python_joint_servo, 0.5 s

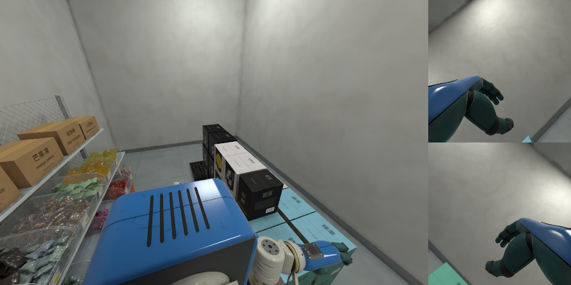R joints -18 26 -13 143 -6 -41 26, 468 -192 1081, 66 9 -74, 74 10 67, 44, tips 15 17 124, 21 76 126, 4 76 125. L joints -3 62 -33 144 -28 -53 76, 469 189 1082, 66 -9 -74, -73 11 -67, 44, tips 15 -18 124, 21 -76 125, 4 -77 125. Torso joints 743. Base. Head 72 25. Camera 80 85 1567, 28 86 -42, 95 -31 0
right.servo_j([-0.322, 0.462, -0.224, 2.496, -0.100, -0.724, 0.461])
right.gripper.move(0.044)
right.move_thumb(0.015, 0.017, 0.124)
right.move_index(0.021, 0.076, 0.126)
right.move_middle(0.004, 0.076, 0.125)
left.servo_j([-0.052, 1.078, -0.582, 2.508, -0.489, -0.924, 1.334])
left.gripper.move(0.044)
left.move_thumb(0.015, -0.018, 0.124)
left.move_index(0.021, -0.076, 0.125)
left.move_middle(0.004, -0.077, 0.125)
torso.move(0.743)
base.move(0.000, 0.000, 0.000)
head.move(1.256, 0.437)

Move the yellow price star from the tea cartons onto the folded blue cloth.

right.servo_j([-0.321, 0.461, -0.226, 2.496, -0.102, -0.725, 0.460])
right.move_thumb(0.015, 0.017, 0.125)
left.servo_j([-0.053, 1.079, -0.581, 2.508, -0.490, -0.921, 1.336])
base.move(0.000, 0.083, -0.001)
head.move(1.254, 0.438)
